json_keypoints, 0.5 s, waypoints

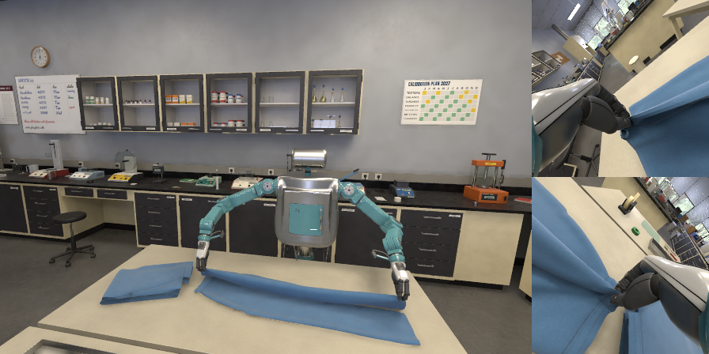R 485 -495 86, -4 0 -100, 100 2 -4, 0, tips 14 38 125, 19 52 125, 3 50 125. L 550 412 109, 22 3 -98, -97 -14 -22, 0, tips 14 -37 125, 20 -50 125, 5 -50 126. Base. Camera 1572 31 778, -97 -19 -18, -19 98 1
{"right": {"points": [489.9, -495.8, 205.7, 475.0, -495.6, 86.2, 495.0, -495.3, 85.4], "thumb": [14.1, 37.7, 124.8], "index": [18.8, 51.6, 124.6], "middle": [3.4, 50.4, 125.0]}, "left": {"points": [523.6, 407.7, 226.3, 539.9, 410.6, 107.0, 559.2, 413.3, 111.4], "thumb": [14.1, -36.8, 124.8], "index": [20.4, -49.7, 124.8], "middle": [4.7, -50.4, 125.6]}, "base": [0.0, 0.0, 0.000]}

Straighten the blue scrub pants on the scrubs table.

{"right": {"points": [510.1, -494.4, 183.6, 491.9, -495.0, 64.5, 511.8, -494.7, 63.2], "thumb": [18.9, 68.6, 110.3], "index": [19.5, 35.9, 117.5], "middle": [4.8, 41.0, 119.6]}, "left": {"points": [553.2, 404.6, 189.0, 576.1, 410.4, 70.9, 594.8, 414.8, 76.5], "thumb": [18.7, -68.1, 110.5], "index": [18.8, -33.2, 116.7], "middle": [5.3, -40.2, 120.0]}, "base": [-0.1, -0.2, 0.000]}
